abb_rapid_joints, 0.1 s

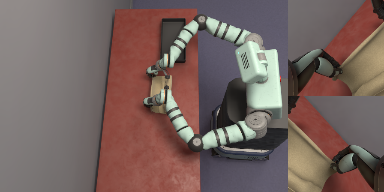R joints 107 50 -86 87 85 -76 93, 670 -102 860, 0 0 -100, 100 -2 0, 0, tips 13 34 103, 18 46 104, 3 45 104. L joints 93 44 -63 85 79 -90 88, 674 87 860, 0 -1 -100, -100 2 0, 0, tips 12 -30 105, 17 -42 105, 3 -39 105. Torso joints 128. Base. Camera 519 720 2528, 11 -38 -92, -99 -9 -8
T_ROB_R: MoveAbsJ [107.0,49.9,-86.2,87.5,84.9,-76.0,92.7], vmax, fine, tool0;
T_ROB_R: g_MoveTo 0.0;
T_ROB_R: Set_thumb [13.1,34.5,102.8];
T_ROB_R: Set_index [17.5,46.0,104.4];
T_ROB_R: Set_middle [3.2,45.3,104.2];
T_ROB_L: MoveAbsJ [92.8,44.0,-63.3,85.1,79.2,-90.3,88.5], vmax, fine, tool0;
T_ROB_L: g_MoveTo 0.0;
T_ROB_L: Set_thumb [12.1,-30.0,104.8];
T_ROB_L: Set_index [16.6,-41.8,105.3];
T_ROB_L: Set_middle [3.5,-39.3,105.3];
Set_torso [128.5];
Set_base [0.0,0.0,0.0];

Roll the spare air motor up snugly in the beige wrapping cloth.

T_ROB_R: MoveAbsJ [107.9,51.4,-86.3,90.6,85.7,-77.5,94.6], vmax, fine, tool0;
T_ROB_R: Set_thumb [13.4,40.8,100.6];
T_ROB_R: Set_index [17.1,40.2,102.3];
T_ROB_R: Set_middle [3.3,43.7,103.9];
T_ROB_L: MoveAbsJ [93.2,45.4,-63.2,88.2,80.6,-92.3,90.7], vmax, fine, tool0;
T_ROB_L: Set_thumb [13.5,-44.1,100.1];
T_ROB_L: Set_index [16.2,-31.7,101.4];
T_ROB_L: Set_middle [3.4,-35.7,103.5];
